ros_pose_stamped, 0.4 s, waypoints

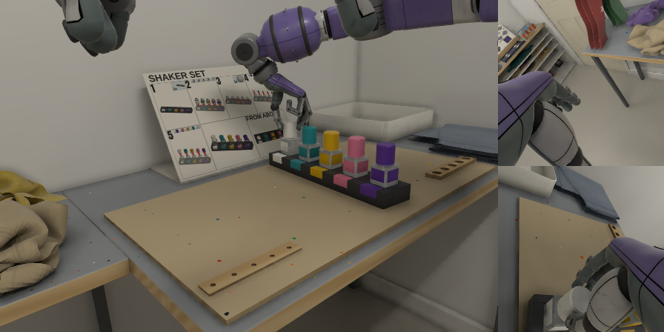R 486 -470 118, 0 0 -100, -96 -27 0, 30, tips 14 24 124, 24 68 126, 6 69 126, -10 42 56. L 430 330 331, 0 1 -100, -94 -34 0, 96, tips 15 12 123, 21 -106 124, 4 -106 125, -13 -107 122. Base. Camera 388 512 318, 20 -93 -30, -98 -20 -5
right_pose: {position: {x: 0.4862, y: -0.4704, z: 0.1177}, orientation: {x: -0.796, y: 0.605, z: -0.001, w: 0.001}}
right_gripper: {position: 0.0296}
right_thumb: {thumb_x: 0.0137, thumb_y: 0.0235, thumb_z: 0.1243}
right_index: {index_x: 0.0238, index_y: 0.0675, index_z: 0.1256}
right_middle: {middle_x: 0.0058, middle_y: 0.0687, middle_z: 0.1255}
right_ring: {ring_x: -0.0100, ring_y: 0.0425, ring_z: 0.0565}
left_pose: {position: {x: 0.4304, y: 0.3296, z: 0.3314}, orientation: {x: -0.817, y: 0.576, z: 0.001, w: 0.003}}
left_gripper: {position: 0.0960}
left_thumb: {thumb_x: 0.0150, thumb_y: 0.0120, thumb_z: 0.1231}
left_index: {index_x: 0.0211, index_y: -0.1057, index_z: 0.1242}
left_middle: {middle_x: 0.0040, middle_y: -0.1062, middle_z: 0.1253}
left_ring: {ring_x: -0.0125, ring_y: -0.1069, ring_z: 0.1215}
base: {forward: 0.0000, left: 0.0000, turn_left: 0.000}

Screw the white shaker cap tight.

right_pose: {position: {x: 0.4866, y: -0.4697, z: 0.1168}, orientation: {x: -0.734, y: 0.679, z: -0.001, w: 0.001}}
right_gripper: {position: 0.0369}
right_thumb: {thumb_x: 0.0143, thumb_y: 0.0194, thumb_z: 0.1243}
right_index: {index_x: 0.0240, index_y: 0.0718, index_z: 0.1256}
right_middle: {middle_x: 0.0058, middle_y: 0.0728, middle_z: 0.1257}
right_ring: {ring_x: -0.0097, ring_y: 0.0412, ring_z: 0.0572}
left_pose: {position: {x: 0.4305, y: 0.3295, z: 0.3313}, orientation: {x: -0.815, y: 0.580, z: 0.000, w: 0.001}}
base: {forward: 0.0000, left: 0.0003, turn_left: 0.000}
